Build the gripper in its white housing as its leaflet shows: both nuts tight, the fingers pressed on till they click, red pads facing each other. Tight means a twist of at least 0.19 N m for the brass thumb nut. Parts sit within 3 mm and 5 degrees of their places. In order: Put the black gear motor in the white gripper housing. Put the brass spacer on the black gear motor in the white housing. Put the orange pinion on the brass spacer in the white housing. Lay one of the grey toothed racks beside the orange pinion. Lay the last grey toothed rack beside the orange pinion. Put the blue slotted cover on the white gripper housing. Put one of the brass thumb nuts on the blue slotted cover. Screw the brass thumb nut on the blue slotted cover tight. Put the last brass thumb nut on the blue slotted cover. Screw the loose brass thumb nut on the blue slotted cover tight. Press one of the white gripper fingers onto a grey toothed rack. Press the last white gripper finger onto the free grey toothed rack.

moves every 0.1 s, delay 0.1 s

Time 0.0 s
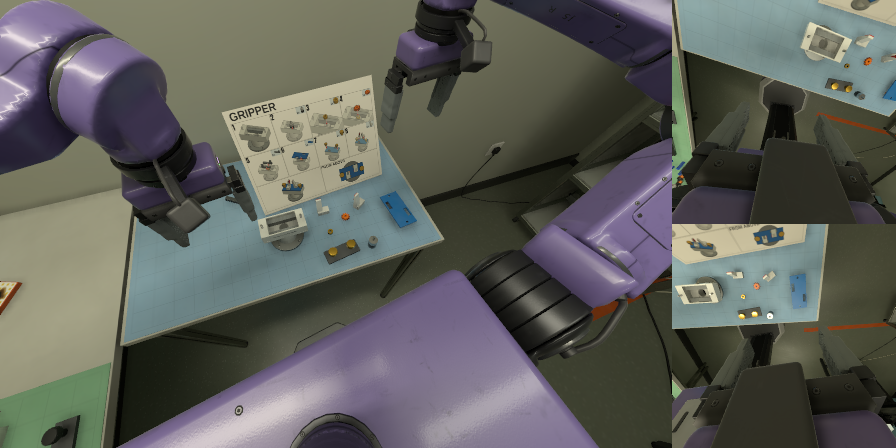C559 R534568347500600500590500544094e604534306 L454579297501600500590499544094e395522239

hold
B501500495
B502500484
B503500466
L501500501 B505500450
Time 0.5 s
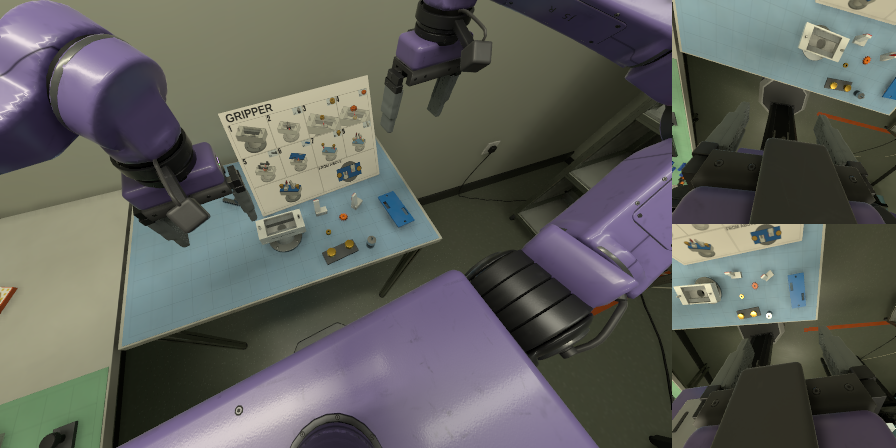C559 R534568347500600500590500544094e604534306 L454579297501600500590499544094e395522239

R503500500 B507500436
L502500501 B508499428
R502500500 L501500501 B508499424
B508499426
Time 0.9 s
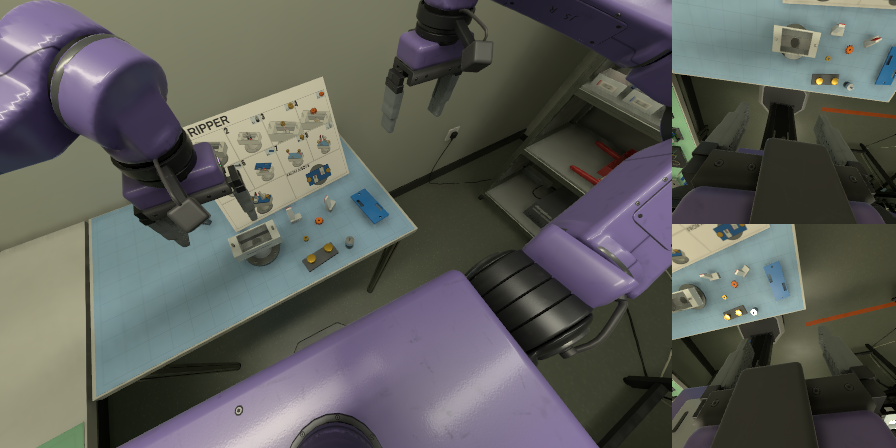C559 R534568347500600500590501544094e604534305 L454579297501600500590499544094e395522239

B508500432
B507500441
B505500453
R498500500 B503500469
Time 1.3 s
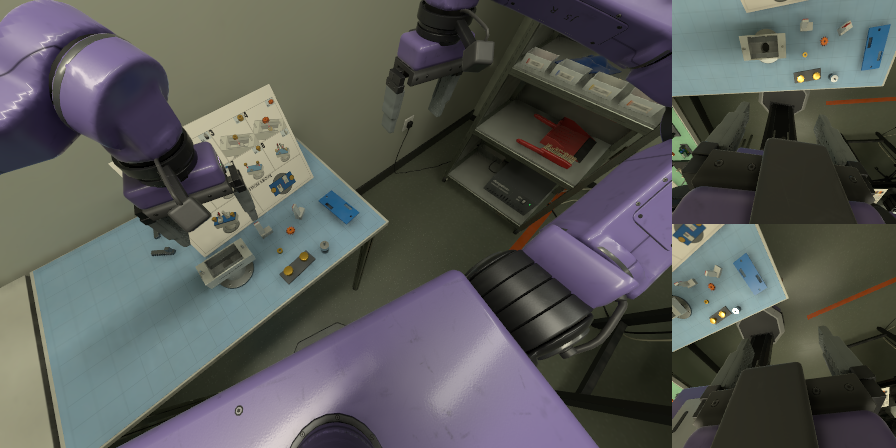C559 R534568347499600500590501544094e604534305 L454579297501600500590499544094e395522239

L499500499
L498500498
hold
hold
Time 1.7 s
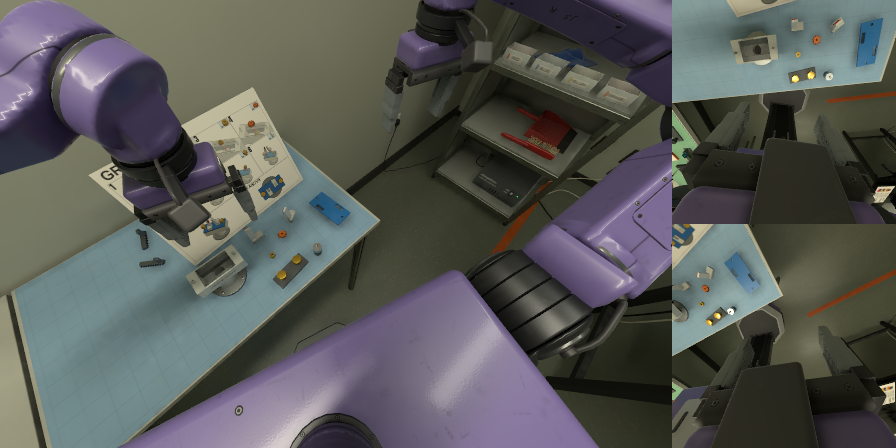C559 R534568347500600500590500544094e604534306 L454579297501600500590499544094e395522239

hold
hold
R500500500
hold
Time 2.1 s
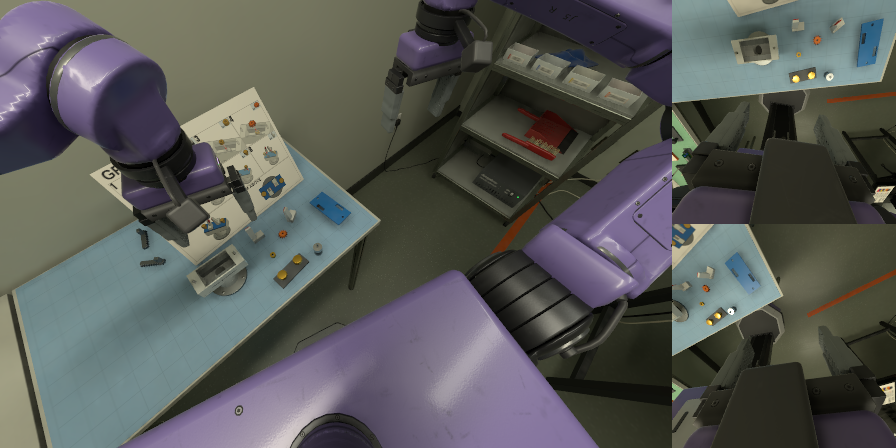C559 R534568347500600500590501544094e604534306 L453579297501600500590499544094e394522239

hold
hold
hold
R494507496500500500460e500505505 L494499493
R487516491500500500460e499510510 L486497486
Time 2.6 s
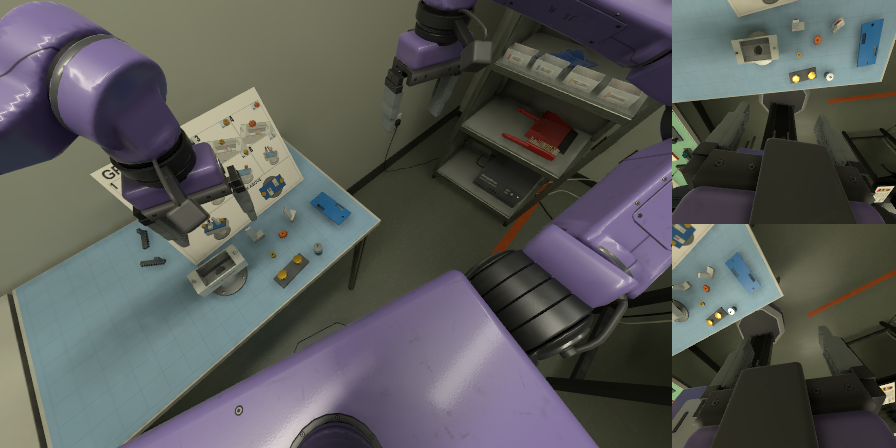C559 R534568347500600500590500544094e604534306 L453579297501600500590499544094e394522238

R475530484500499500460e497516517 L474495474
R466540478500499500462e494518521 L465493465
R459546474e488512522 L459492458
R456548473e482503521 L456491454
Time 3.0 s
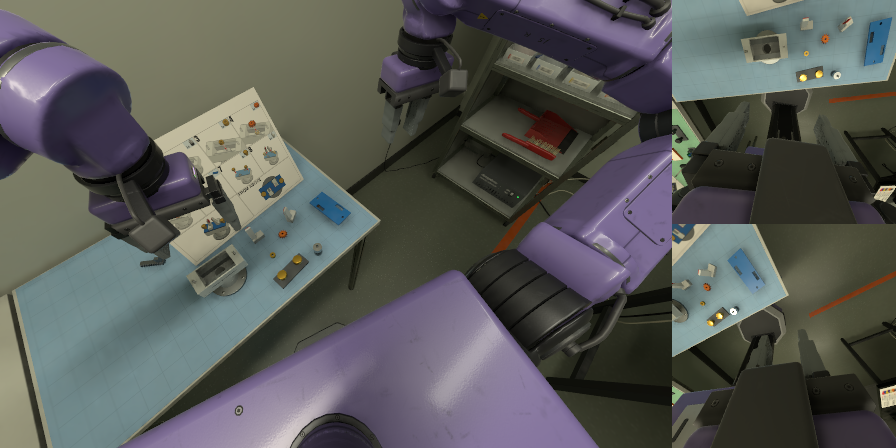C559 R526578342500600500589500545026e602539312 L445577289501600501590499544094e387525226

R454549472e476495520 L454491452
R454549472500499501500e470489519 L453490451
R455550472 L453490452e480541445
R455549472500498501500 L454491454e483546451
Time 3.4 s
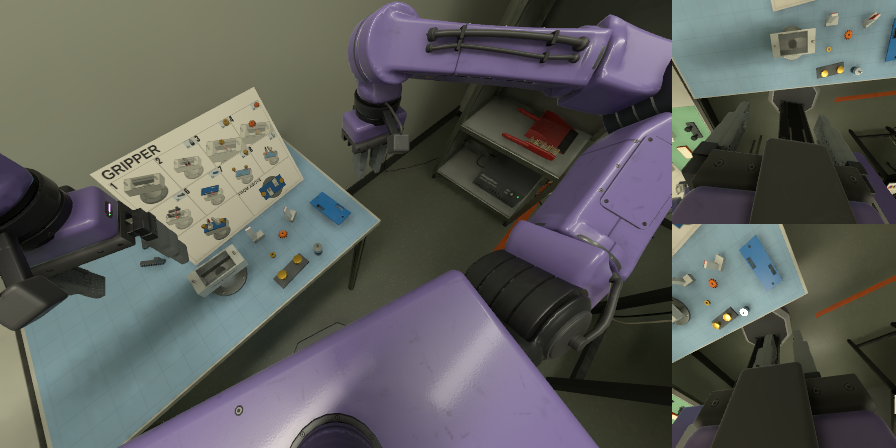C559 R511594333501600500589500545026e592536319 L430574274501600501590498544094e380535206

R455549471 L461499460e486547461
R455549472 L469508468e490543469
R458550474500499501500 L480516480
R462552477 L489520490
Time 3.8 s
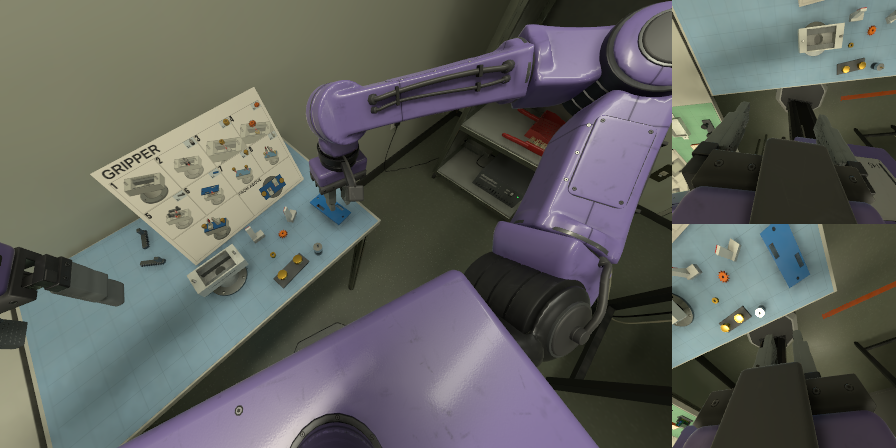C559 R497610324501600500589499546026e576533326 L418574261502600501590498544094e376549194

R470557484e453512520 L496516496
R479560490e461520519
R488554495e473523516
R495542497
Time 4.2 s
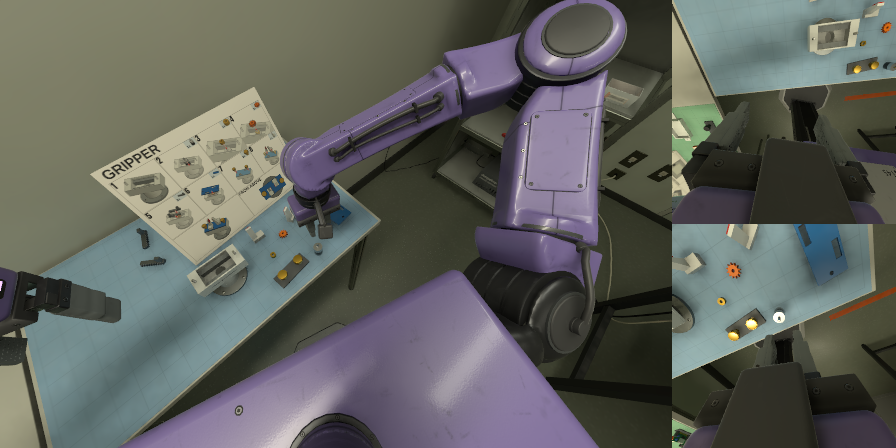C559 R487628319501600499588500547026e562538332 L416579259501600500590499544094e375553193

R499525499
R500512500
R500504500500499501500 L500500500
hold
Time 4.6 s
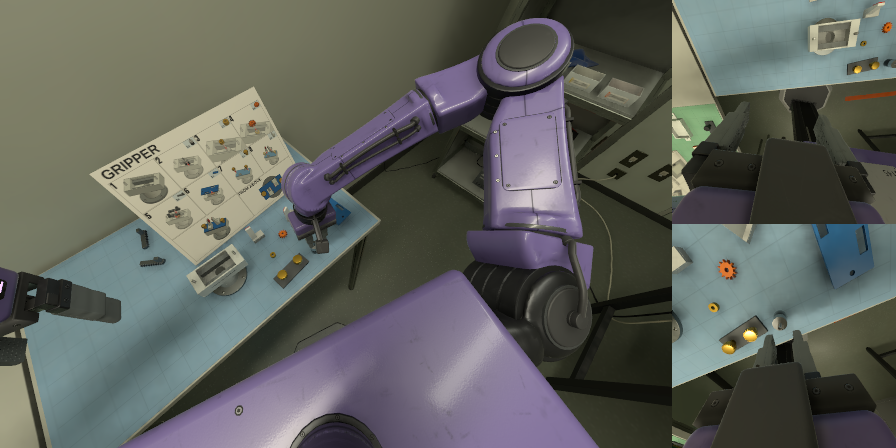C559 R487636318500600500588500547026e559541334 L416579259501600500590499544094e375552193

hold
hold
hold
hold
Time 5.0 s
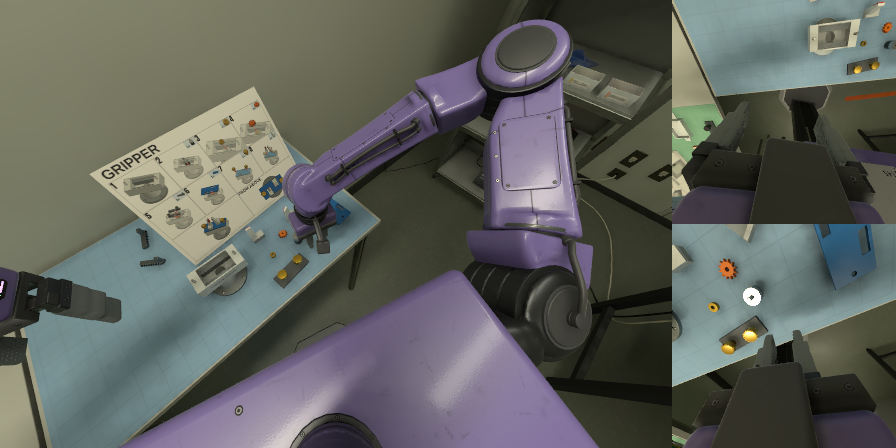C559 R487637318500600499588501548026e560541334 L416579259501600500590499544094e375552193

hold
R492495505
R483489511
R469480518
R460475521e473495499
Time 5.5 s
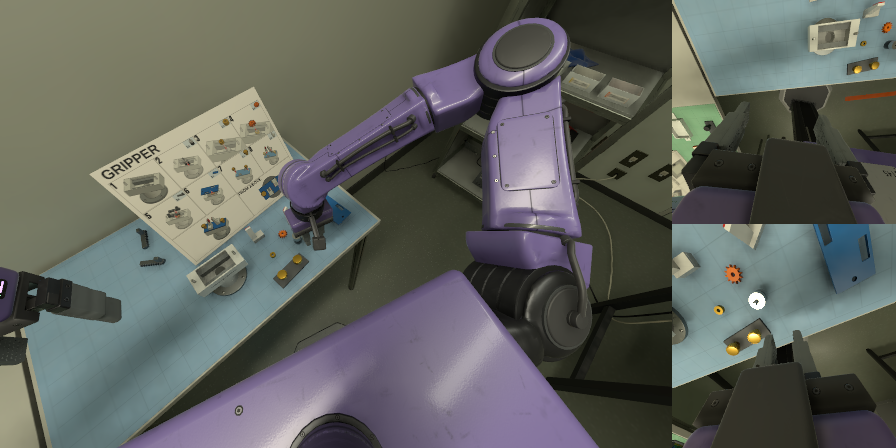C559 R482634321500600499588501548026e556540334 L416579259501600500590499544094e375552193

R462484519e473500500
R471499514e477508503
R485516508
R494524505
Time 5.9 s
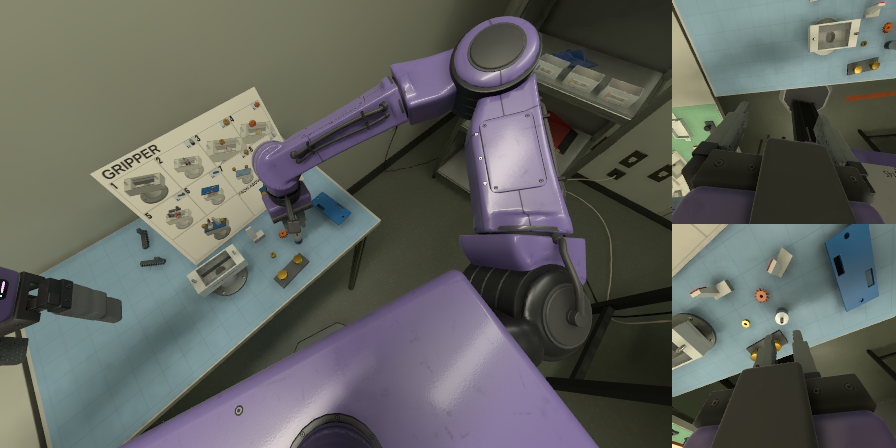C559 R472631326500600499588500548026e549541334 L416579259501600500590499544094e375552193

R499520502
hold
hold
hold
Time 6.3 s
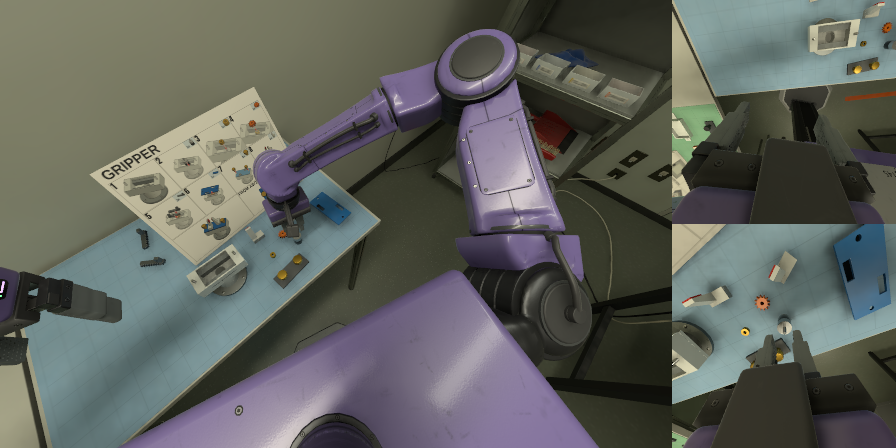C559 R471636327500600499588501548026e547544335 L416579259501600500590499544094e375552193

hold
hold
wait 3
R500508500
R500516501
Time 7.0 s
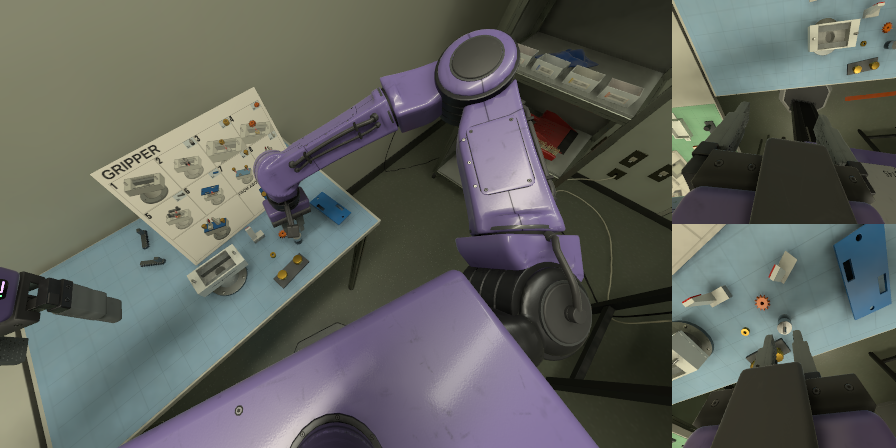C559 R471637327500600499588501548026e547544335 L416579259501600500590499544094e375552193

R500521501
R500519501e495511503
R500512500e499509503
R501507499
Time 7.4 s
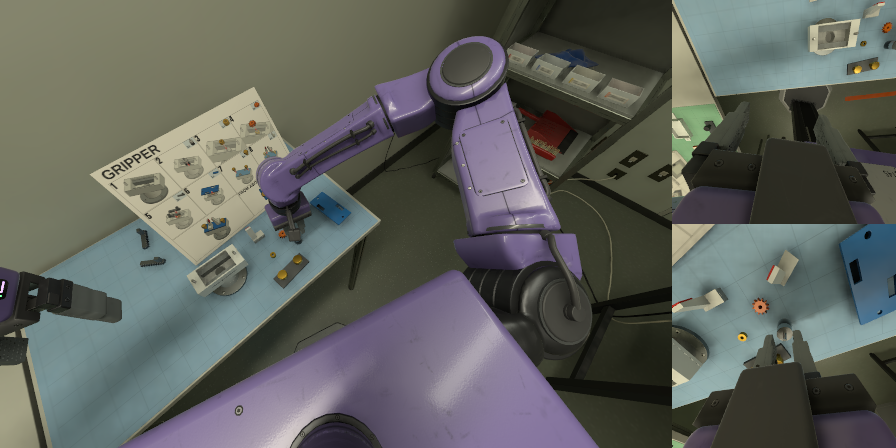C559 R471643327500600499588501548026e545547336 L416579259501600500590499544094e375552193

R501502500501501500500
hold
R500500500
R500500500500500500500
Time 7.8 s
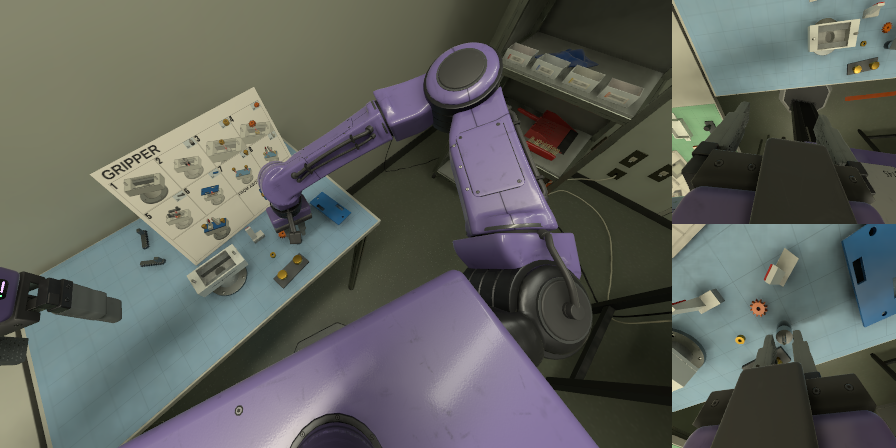C559 R471644327500600500588500547026e545547336 L416579259501600500590499544094e375552193

hold
R500500500500500500474
hold
hold
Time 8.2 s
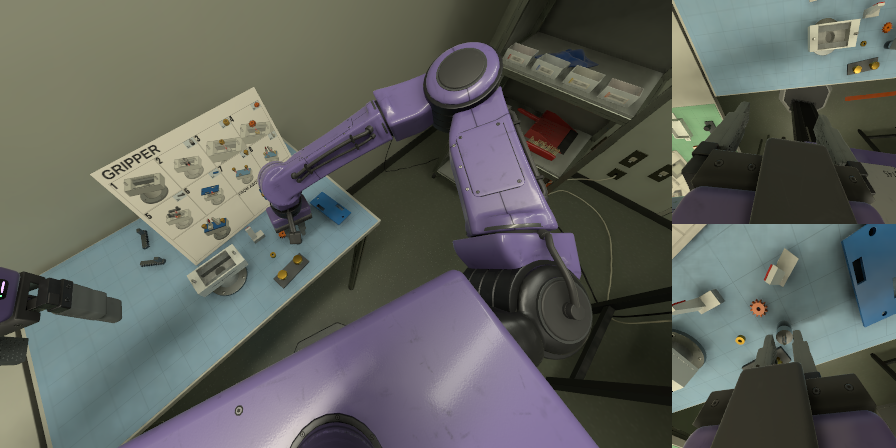C559 R471644327500600500588500547007e545547336 L416579259501600500590499544094e375552193

hold
hold
hold
R500490500
R499479500500499500500
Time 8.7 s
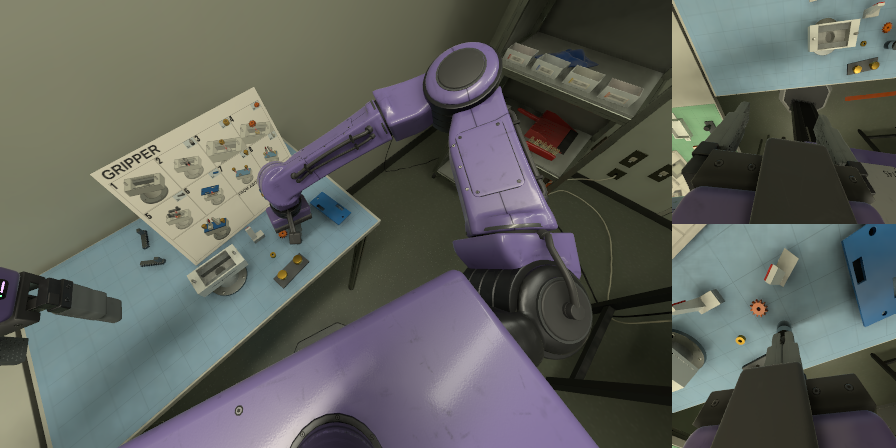C559 R471643327500600500588500547005e545547336 L416579259501600500590499544094e375552193

R494462497500497500500
R487451492500496500500e500479492
R473451484500495500500
R462458476500494500500
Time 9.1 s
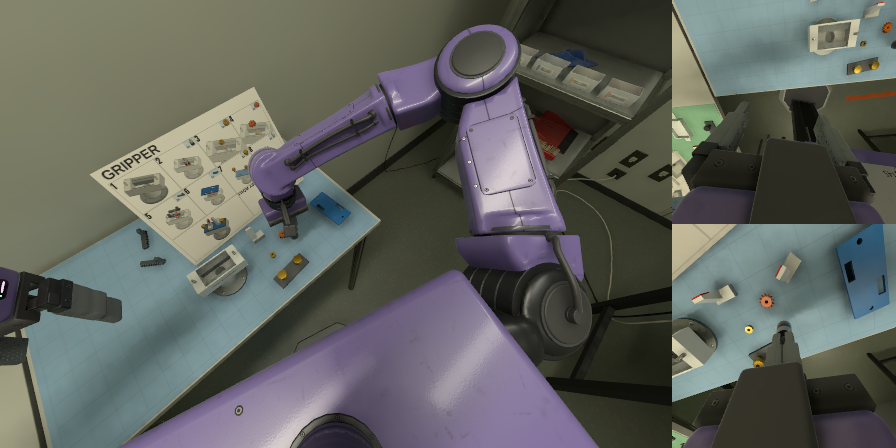C559 R468630325499600500587500550005e545541334 L416579259501600500590499544094e375552193

R453468471500493500500e459489486
R449473468500492500500e455493485
R447476467499492500500e453497483
R447476466499492500500e453498480
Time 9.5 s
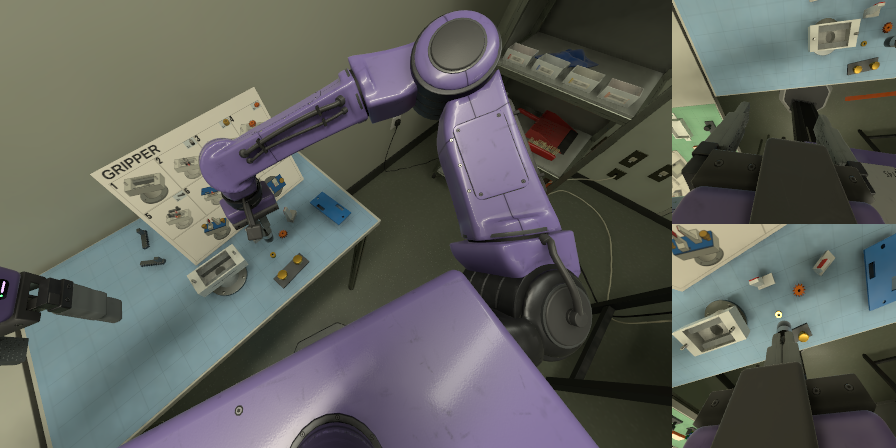C559 R452620315500600500582500557005e531537329 L416579259501600500590499544094e375552193

R448475466500493500500e453499477
R448476466500493501500
R451483468500493501500
R457495473500493501500
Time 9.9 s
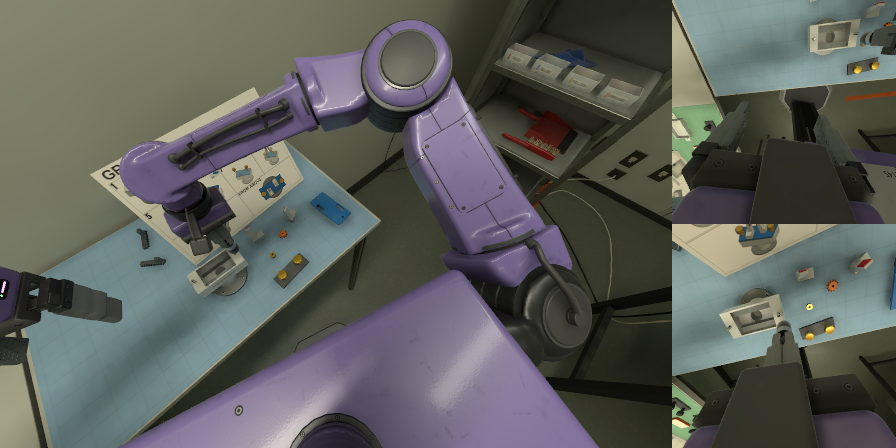C559 R435613304501600499577500564005e516537321 L416579259501600500590499544094e375552193

R469515481500494501500e470517485
R481532489500495501500e479523494
R492538496e487523501
R497534499
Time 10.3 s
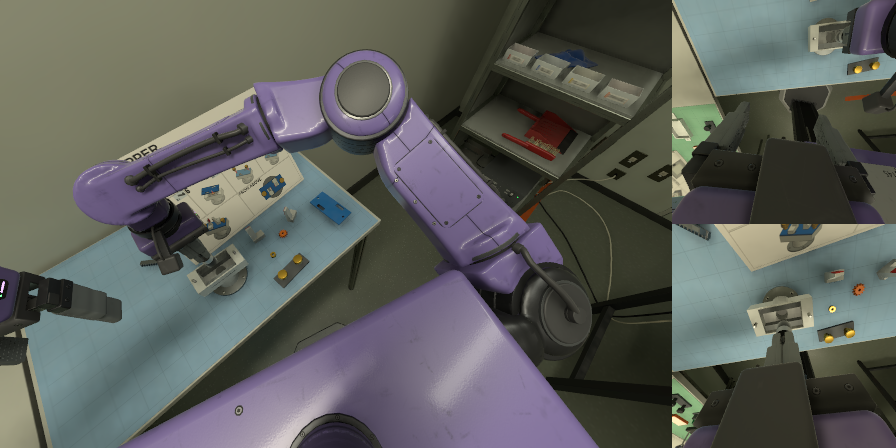C559 R427619299500600499573500568005e507543317 L416579259501600500590499544094e375552193

R500521501
hold
R501503500
hold
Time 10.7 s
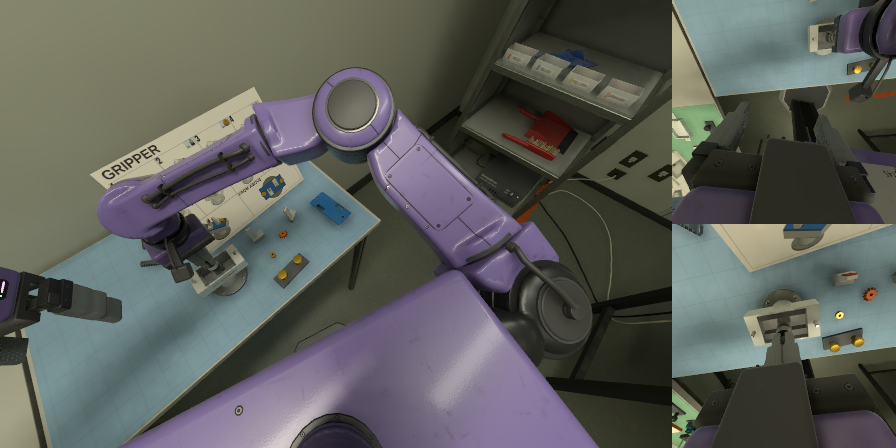C559 R427625299500600499573501569005e506546317 L416579259501600500590499544094e375552193

hold
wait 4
R499499501
hold
R499502501
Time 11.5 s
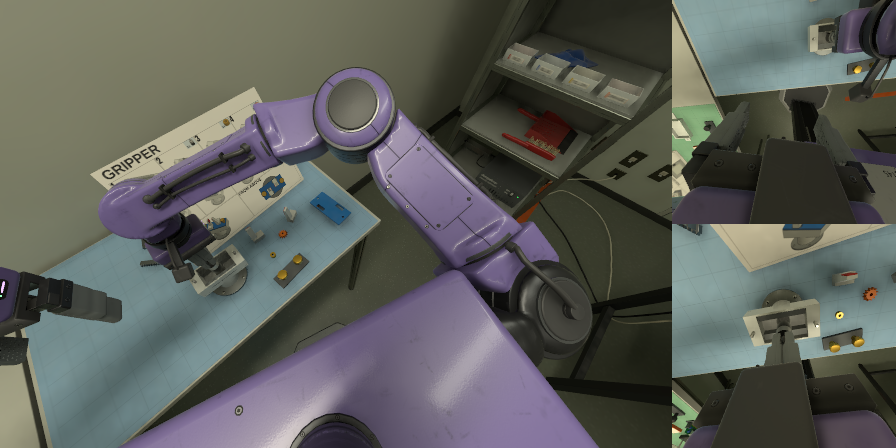C559 R427625299500600499573501568005e506546317 L416579259501600500590499544094e375552193

R500505501
R500507501
R500507501
R500505500
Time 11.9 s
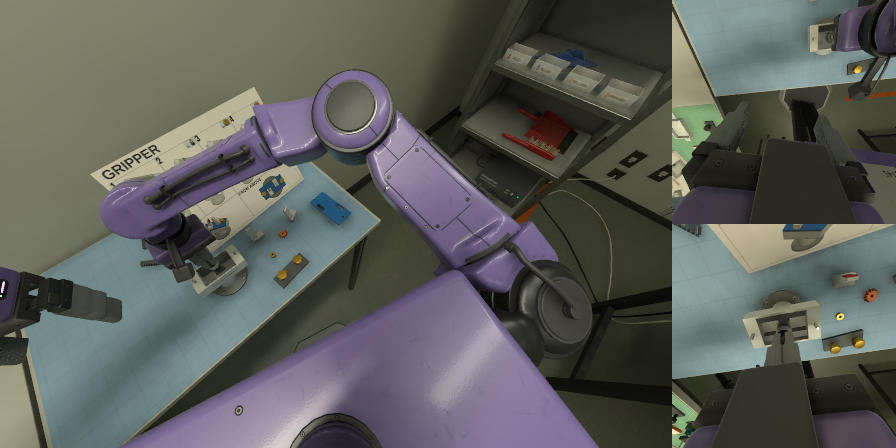C559 R427626299500600499573500568005e506547317 L416579259501600500590499544094e375552193

hold
hold
hold
hold
hold
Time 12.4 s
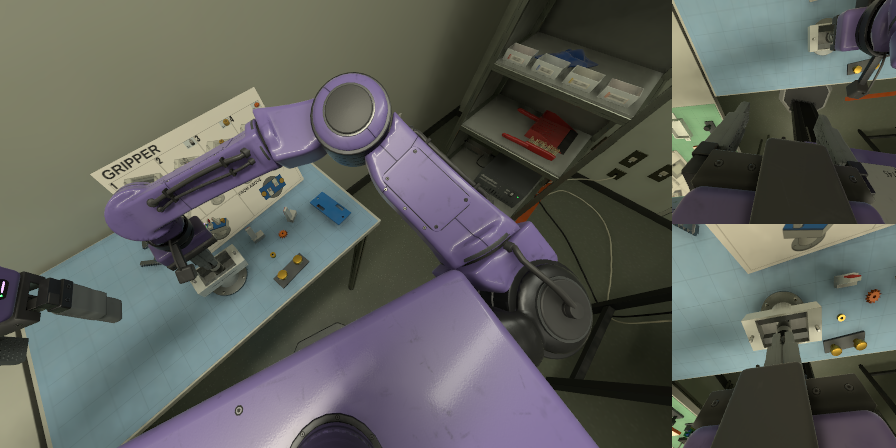C559 R427627299500600499573501568005e506547317 L416579259501600500590499544094e375552193

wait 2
R500500499
R500505499
R500511499
R500519500
R500523500e496514502
R500523500
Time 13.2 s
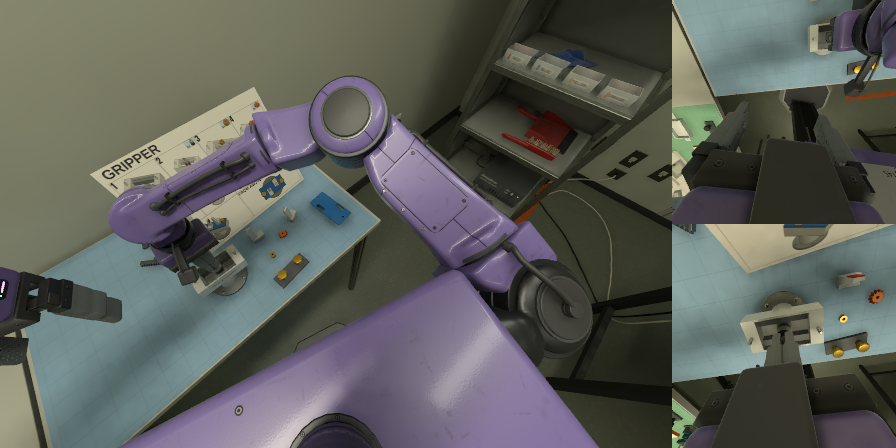C559 R427631299500600499573500568005e504549317 L416579259501600500590499544094e375552193

R500519499
R500512499
hold
hold
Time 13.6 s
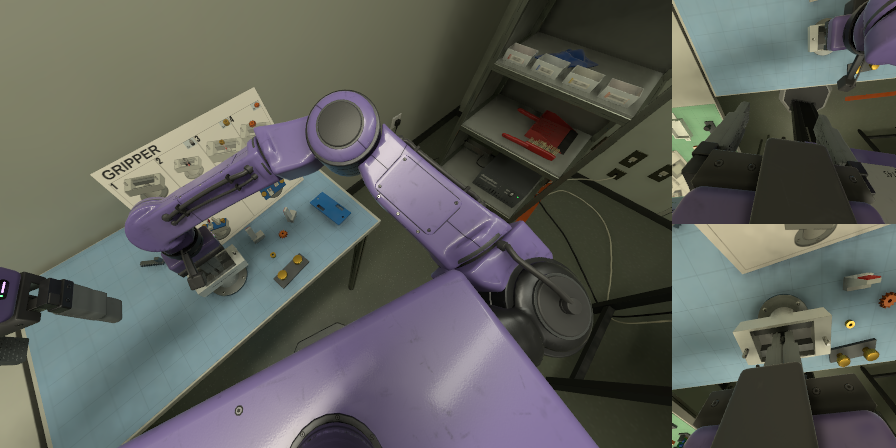C559 R427637299500600499573500568005e504552317 L416579259501600500590499544094e375553193

hold
hold
R500501500500500500514
R500501500500500500513
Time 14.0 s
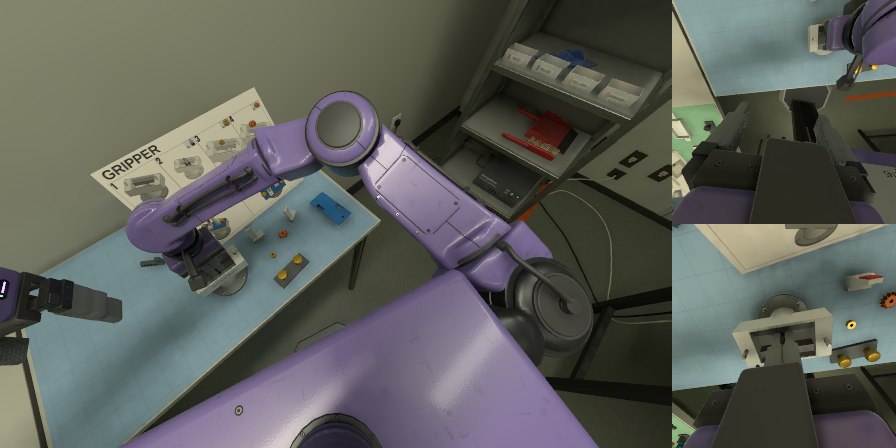C559 R427637299500600499573500568010e504552317 L416579259501600500590499544094e375553193

hold
hold
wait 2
R500488501 L505506507500500500460
R501476502500500500540 L511513515500500500460
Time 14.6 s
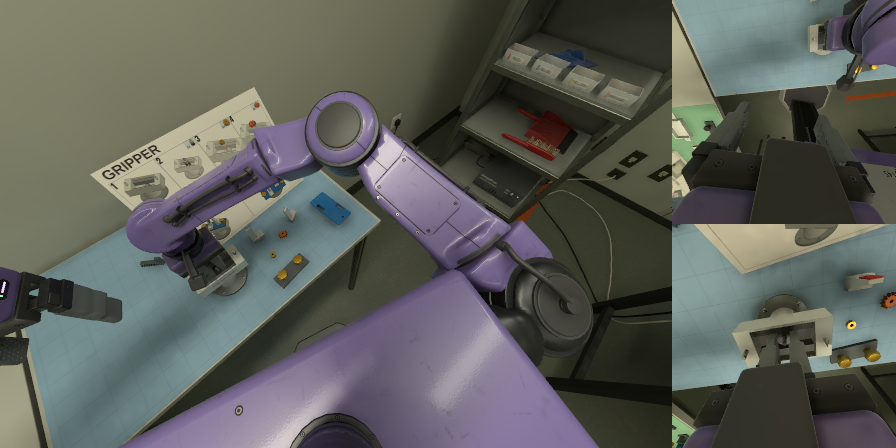C559 R427637299500600499573500568018e504552317 L417580260501600500590499544092e375552193

R510461509500499500540e516479507 L518524526500500500460
R523457516500499500540e528475514 L524533535500499500471
R540468527500498500540e542477524 L528539542
R552484536500498500540e551483529 L531542546
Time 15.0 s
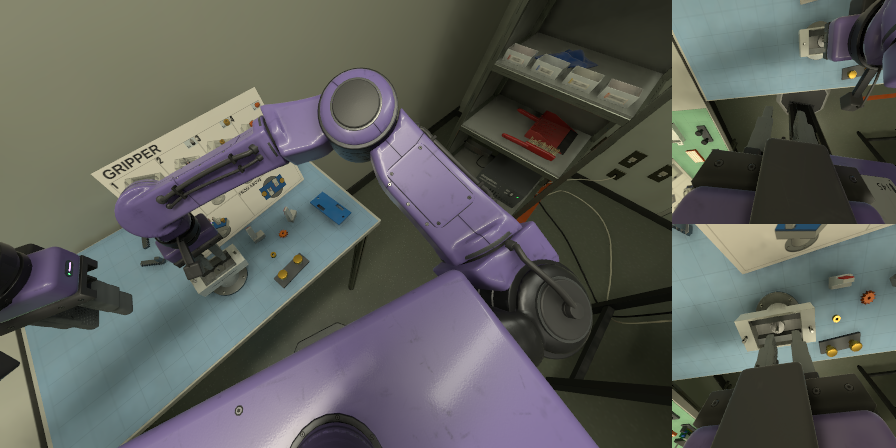C559 R432625303500600500572500569054e511544321 L423589270500600500590500544032e375545204

R560500542499498499522e557491531 L532542547
R563509545499498499500e560497529 L533543547501499499500
R563512544500498499500e561501525 L533544547
R563512544500498499500e562503521 L533545546
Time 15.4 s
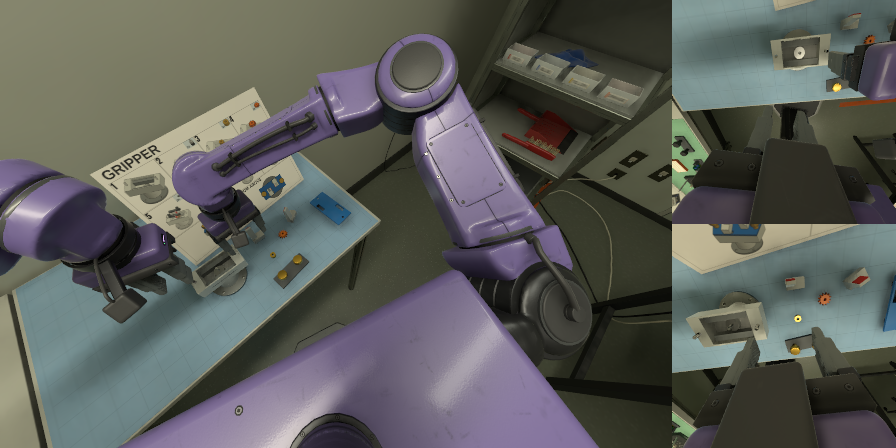C559 R451626317499600499571501571076e530542330 L433602285500600499589500545032e378540224

R562511544500498499500e562506517 L533544545
R562511545500498499500e562508513 L533543545
R562512544500498499500e561510509 L533542545501499500500
R562512543500498500500e562512505 L532542546
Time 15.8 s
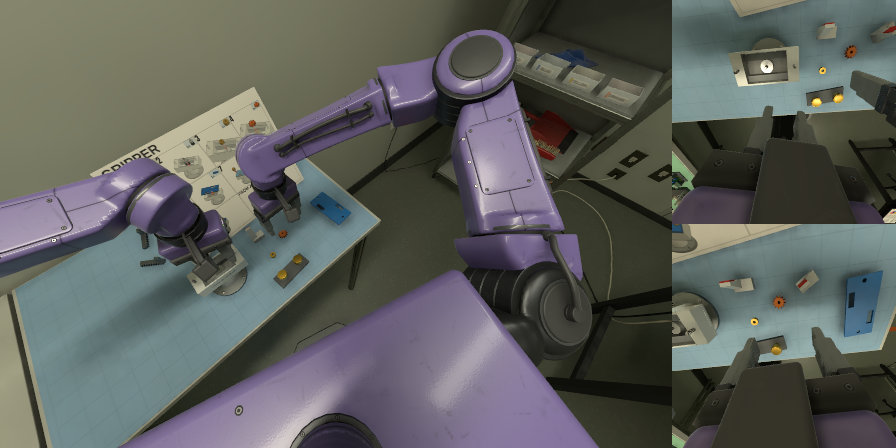C559 R471629331500600499569501572076e550545335 L443617299500600499589500545032e384542245

R562512542500498500500e560514501 L531545544
R562514542500498499500e557514497 L529549540
R556521540500498499500e548518496 L523556531
R548529535500498499500e536521497 L516559522501499499500
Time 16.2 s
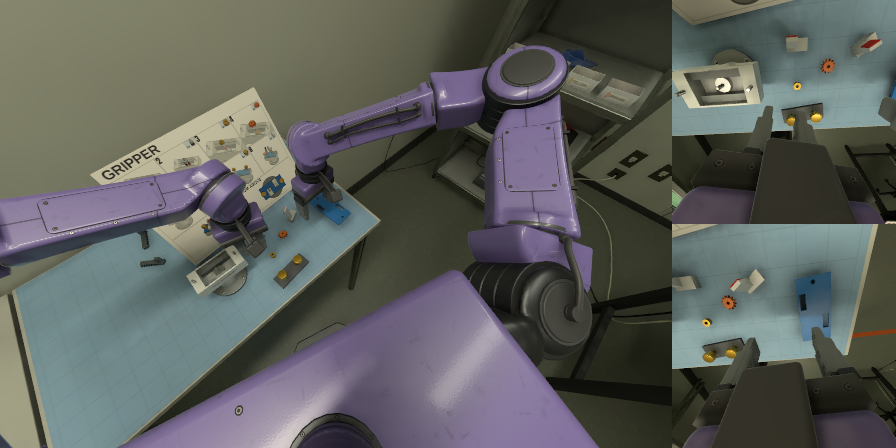C559 R491634345499600499567501574076e569549335 L453632313500600499589500546032e393549262

R532533524e522520499 L508553513
R518533513e507518502 L504541506
R506523504 L501525502
L500512500
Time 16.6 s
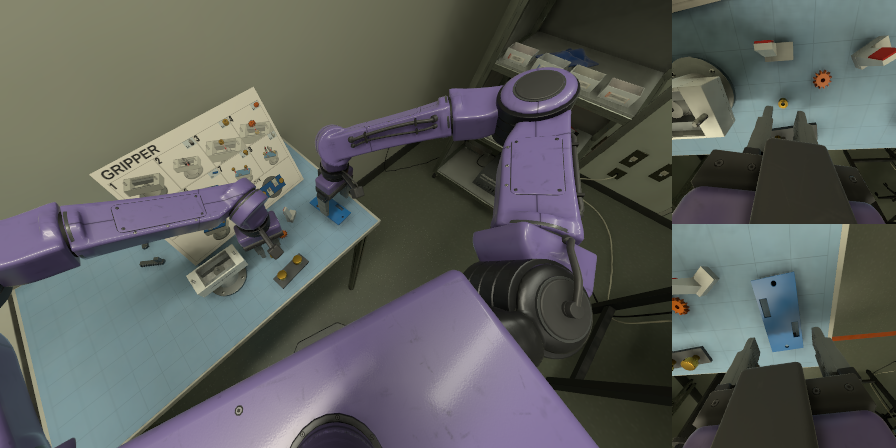C559 R499644351500600499566501575076e574555335 L455647316501600499588500547032e397558268

R500504499501500500500
hold
hold
hold
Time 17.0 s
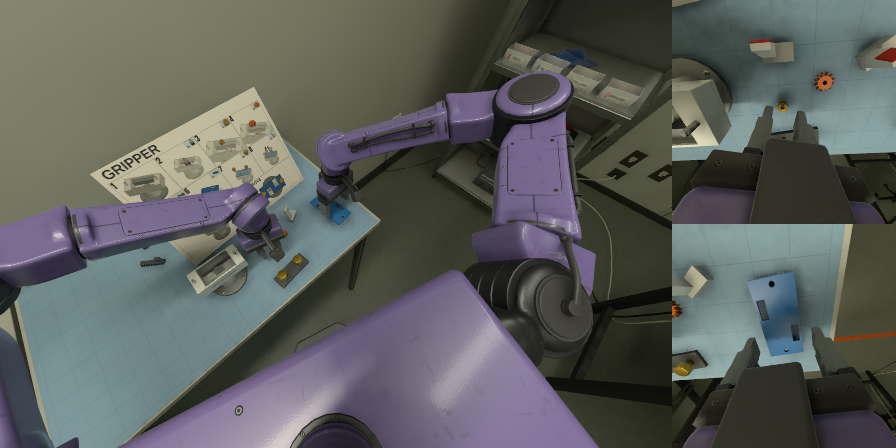C559 R499645351500600500566500575076e574556336 L455648316501600500588499547032e397558268

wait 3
L498508500
L497515500
L497520500
L498518500
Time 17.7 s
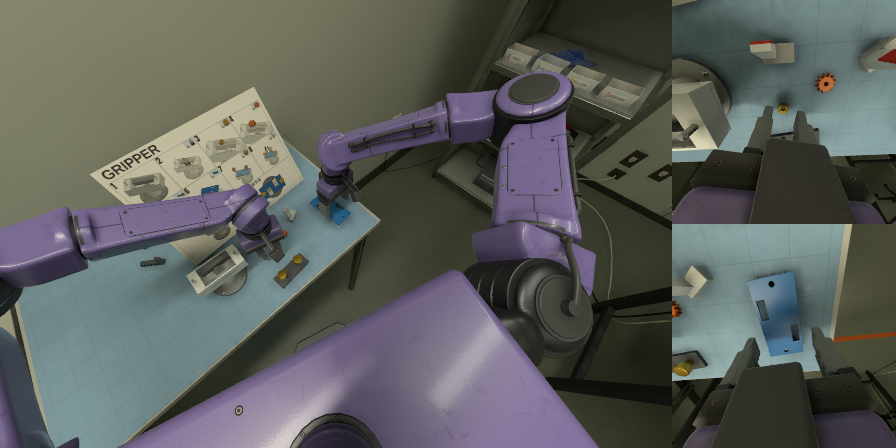C559 R499645351500600500566500575076e574556336 L455651316501600500588499547032e397560268

L499512500
hold
hold
hold
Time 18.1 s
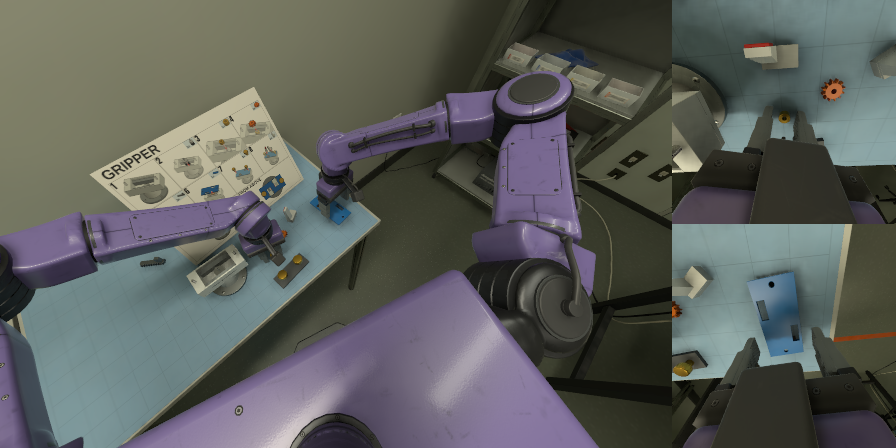C559 R499645351500600500566500575076e574556336 L454655316501600500588499547032e397562269

L500500500500500500468
hold
hold
hold
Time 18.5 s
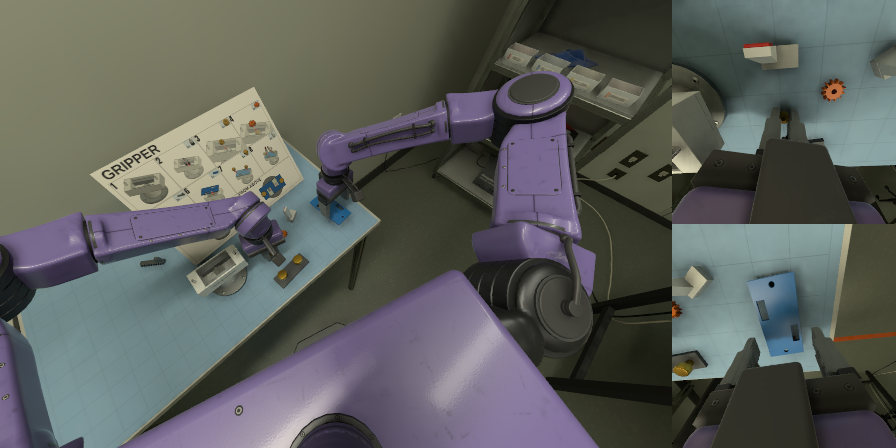C559 R499645351500600500566500575076e574556336 L454655316501600500588499547014e397562269

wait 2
L500488500
L500475500500499500500
L499456499501497500500
L495443497500495500500
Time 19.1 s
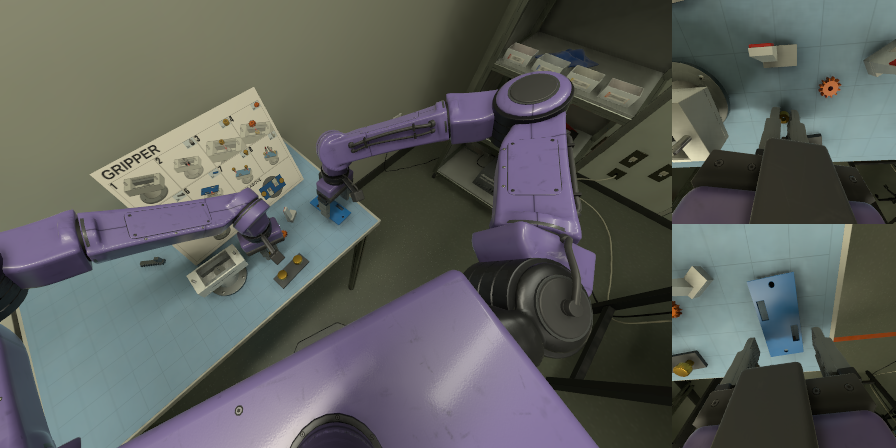C559 R499645351500600500566500575076e574556336 L454648316501600500588499548014e396559267

L483441490500493500500
L469445482499492500500
L456456474499491500500
L449463469499490500500
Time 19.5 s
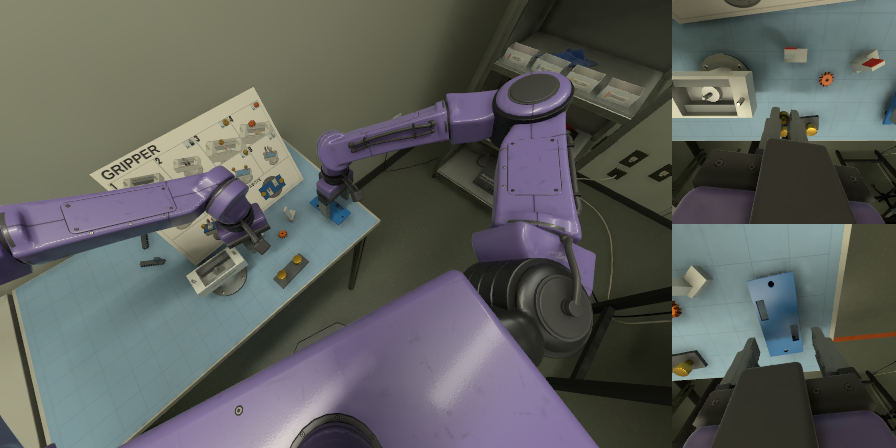C559 R499645351500600500566500575076e574556335 L446630311501600501584499555014e389548257

L447470468499489500500e467490443
L449478470499489501500e472496446
L460499477499491501500
L472521485499493501500
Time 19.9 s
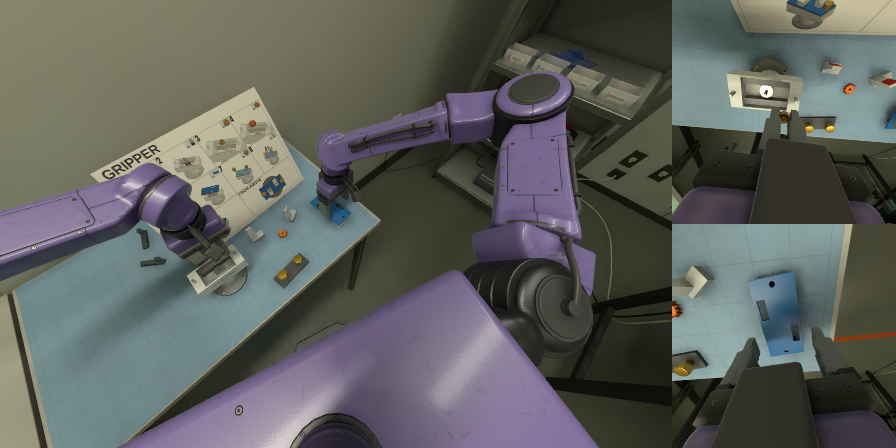C559 R499645351500600500566500575076e574556336 L430622302501600501577498564014e379546239

L486534493499495500500
L494535498
L498524500500498500500
hold
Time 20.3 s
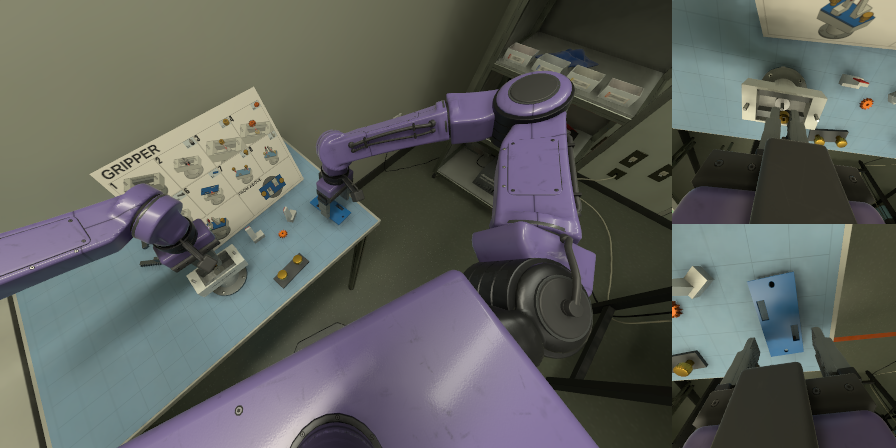C559 R499645351500600500566500575076e574556335 L427633300501600500574499568014e378551239

hold
hold
hold
hold
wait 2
